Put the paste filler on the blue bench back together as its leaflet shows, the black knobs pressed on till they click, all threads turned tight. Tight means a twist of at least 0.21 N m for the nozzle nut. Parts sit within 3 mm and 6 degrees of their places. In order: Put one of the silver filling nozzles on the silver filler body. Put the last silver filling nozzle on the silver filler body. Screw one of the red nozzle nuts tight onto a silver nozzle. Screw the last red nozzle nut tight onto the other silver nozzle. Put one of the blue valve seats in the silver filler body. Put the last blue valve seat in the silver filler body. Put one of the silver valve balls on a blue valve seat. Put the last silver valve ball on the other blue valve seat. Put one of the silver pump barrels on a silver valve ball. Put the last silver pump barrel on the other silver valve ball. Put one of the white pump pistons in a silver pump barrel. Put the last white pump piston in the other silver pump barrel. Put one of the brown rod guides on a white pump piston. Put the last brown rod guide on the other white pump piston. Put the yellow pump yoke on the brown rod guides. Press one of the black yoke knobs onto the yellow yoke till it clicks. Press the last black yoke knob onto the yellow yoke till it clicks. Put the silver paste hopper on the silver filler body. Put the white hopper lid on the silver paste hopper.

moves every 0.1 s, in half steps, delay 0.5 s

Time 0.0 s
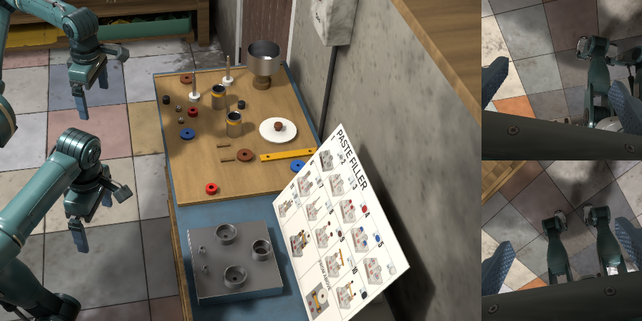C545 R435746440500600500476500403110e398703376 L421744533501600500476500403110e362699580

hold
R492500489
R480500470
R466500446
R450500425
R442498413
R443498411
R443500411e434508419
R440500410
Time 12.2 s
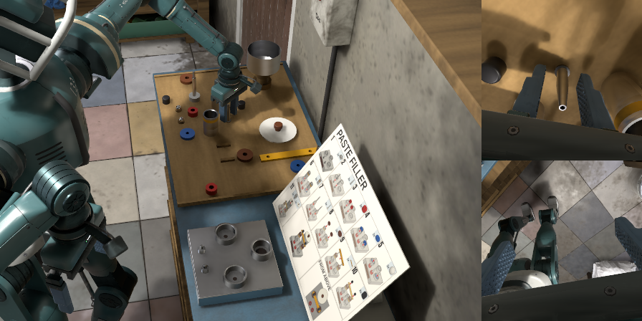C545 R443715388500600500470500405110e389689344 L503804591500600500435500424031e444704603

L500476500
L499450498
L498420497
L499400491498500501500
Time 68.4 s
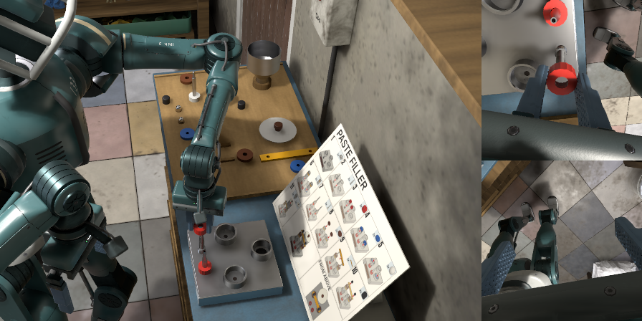C545 R443715388500600500470500405110e389689344 L486778464500600500401500517031e497710537

L501532502
L500532500
L500532500
L500532500
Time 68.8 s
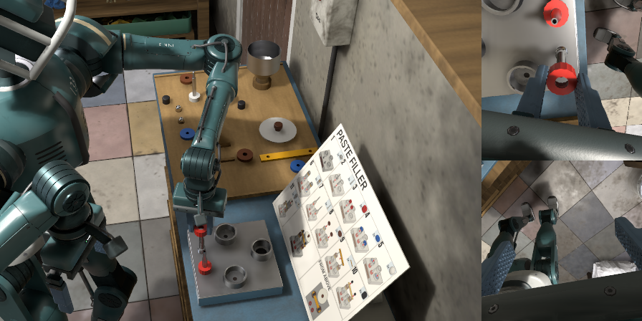C545 R443715388500600500470500405110e389689344 L486781464500600500401500517031e497712537

L498530501
L500528500
L500524500
L500518500
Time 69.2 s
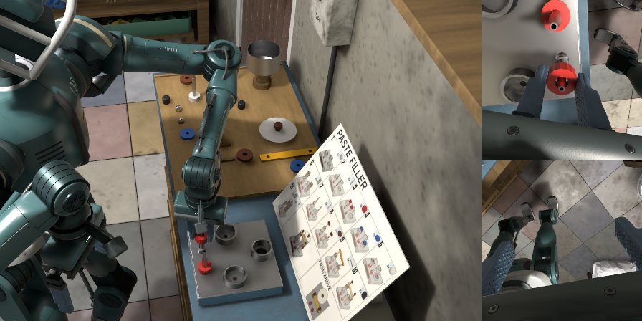C545 R443715388500600500470500405110e389689344 L487788464500600500401500517031e497716536

L500510500
hold
hold
hold
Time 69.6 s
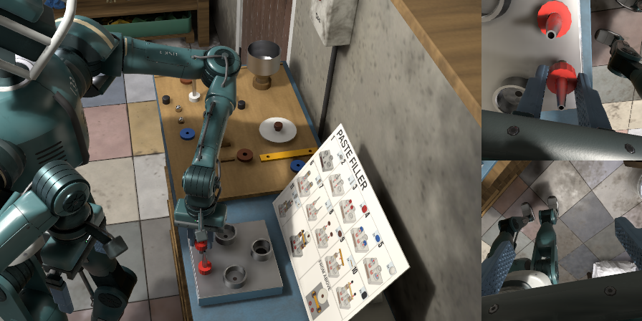C545 R443715388500600500470500405110e389689344 L486794464500600500401500517031e496719536

L500498500500506500500
L501500502500540500500
L501502502500576500500
L501504502501594502500
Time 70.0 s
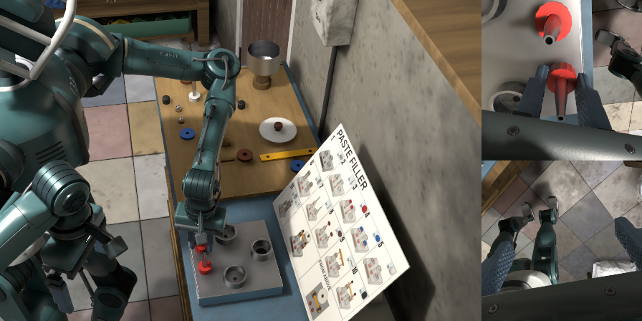C545 R443715388500600500470500405110e389689344 L486796464500600500401500517031e496720536

L501506502501596502500
L501506502501596502500
L501504502501596502500
L501504502501598502500
L501504502501598502500
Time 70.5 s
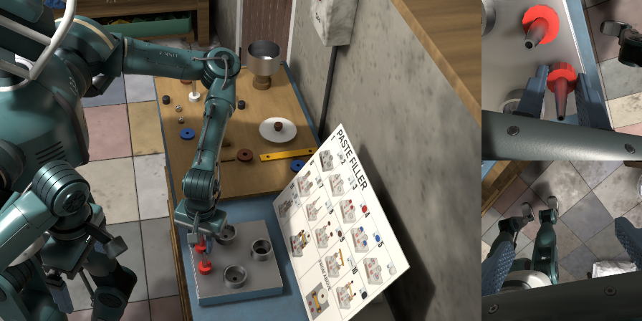C545 R443715388500600500470500405110e389689344 L486796464500600500414500551031e496719535

L501504502501596502500
L503504500501596502500
L503504500500598500500
L503504500500598500500
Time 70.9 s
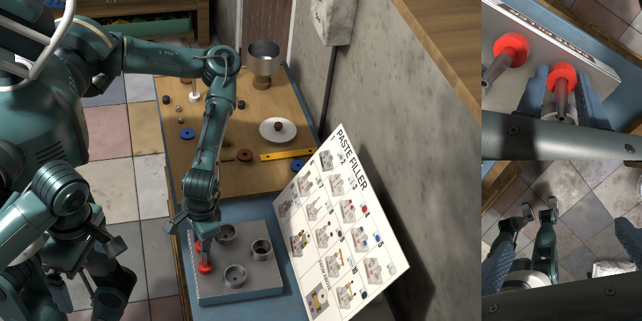C545 R443715388500600500470500405110e389689344 L486796464500600500468500595031e497717535

L503502500500596500500
L503502500500596500500
L503502500500596500500
L503502500500592500500
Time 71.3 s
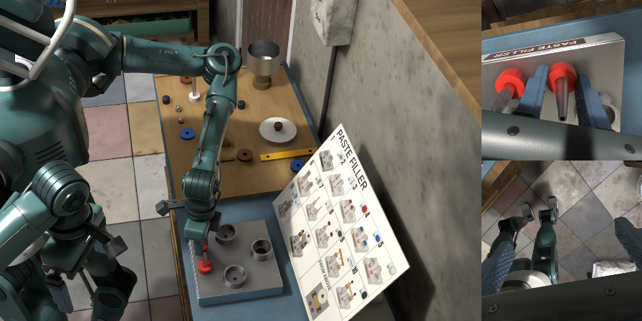C545 R443715388500600500470500405110e389689344 L486796464499600500539500592031e497715534

L503502500500562500500
hold
hold
L503502500500500500500
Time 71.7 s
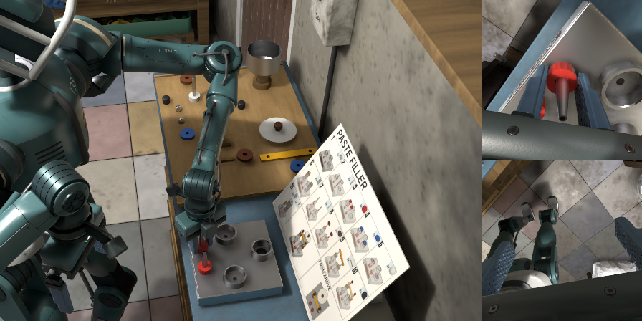C545 R443715388500600500470500405110e389689344 L486796464500600500590500544031e498713533

hold
L503502500501494502510
L503502500500460500509
L500502500500418500500e499508498
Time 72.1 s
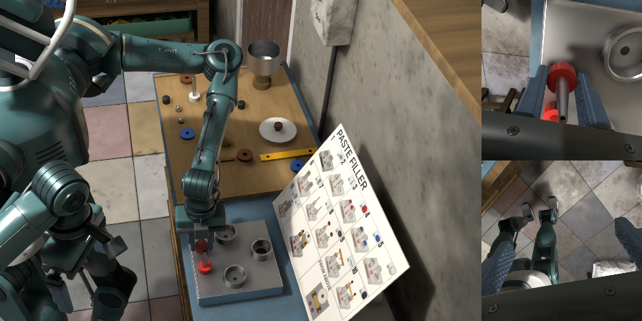C545 R443715388500600500470500405110e389689344 L486796464500600499600500509031e498712533

L497502500500396500500
L499500498500392497500
L500500500500392497500
L500500500499392498500
L500500500500394500500e497514507
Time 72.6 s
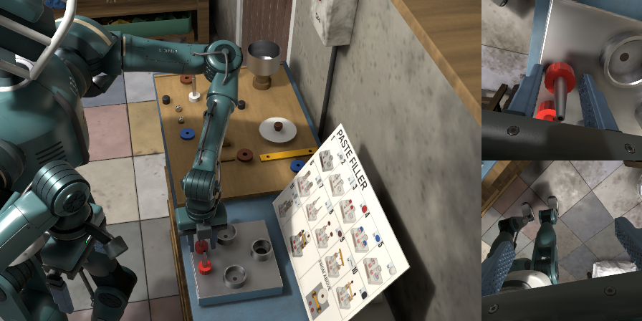C545 R443715388500600500470500405110e389689344 L487796464500600500593500538040e498713533

L500500500500394500500
L500500500499392498500
L500500500500392497500e498510504
L498502501502392499500
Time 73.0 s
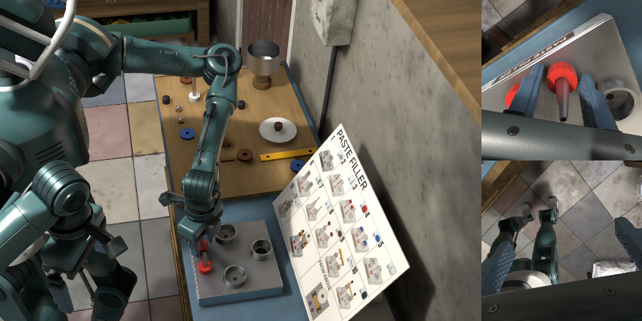C545 R443715388500600500470500405110e389689344 L486796464500600500538500593040e497717534

L499500498500392500500
L500500500499394498500
L500500500499394498500
L500500500500392500500e495516504
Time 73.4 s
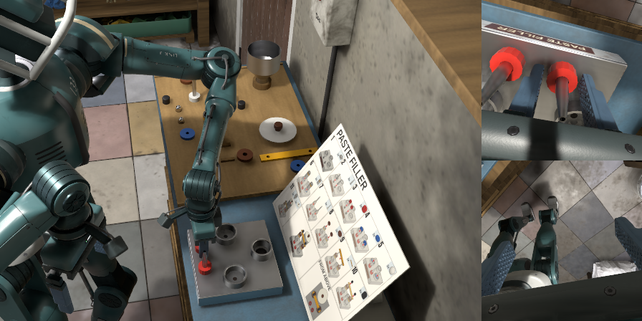C545 R443715388500600500470500405110e389689344 L486796464500600500460500592040e496719535

L500500500500392500500
L500500500500392497500
L500502500500392497500
L499500498500394500500e494518502
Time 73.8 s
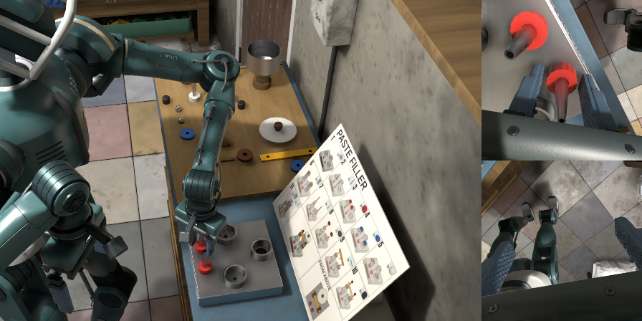C545 R443715388500600500470500405110e389689344 L486796464500600500407500537040e495724537

L500500500500394500500
L500500500499392498500
L500500500499392498500
L500500500500392497500e492520503
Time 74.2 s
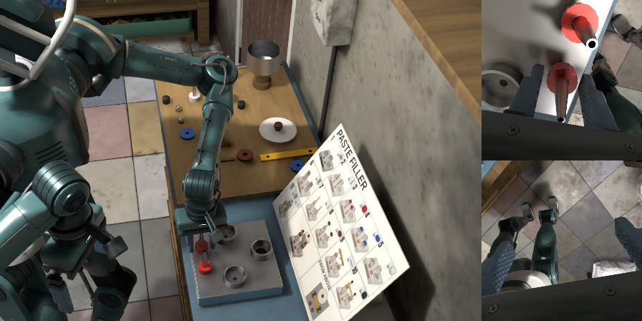C545 R443715388500600500470500405110e389689344 L486796464500600500409500459040e494728538

L500502500502392499500
L499500498499394498500
L497500500499398498461e490520503
L498500501500432500500
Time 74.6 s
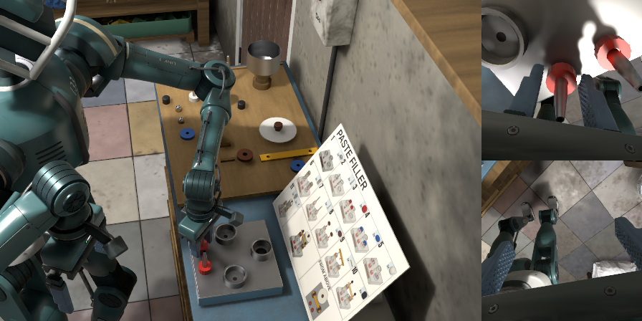C545 R443715388500600500470500405110e389689344 L487796464500600499465499406040e492732539

L502500499500480500500
L500502500500538500500
L500502500500582500500
L500502500501604502500
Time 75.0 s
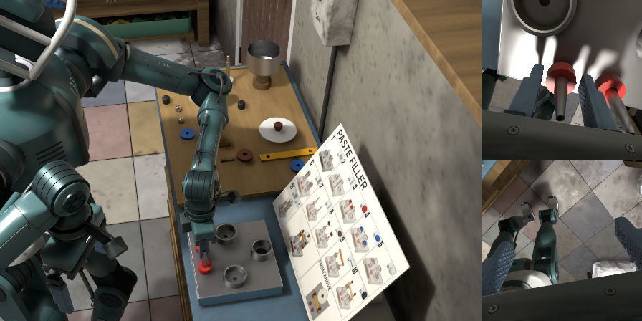C545 R443715388500600500470500405110e389689344 L486796464500600500541500409034e490737539

L500502500501608502500e513472498
L502502499501608502500
L502502499501608502500
L502502499501610502500
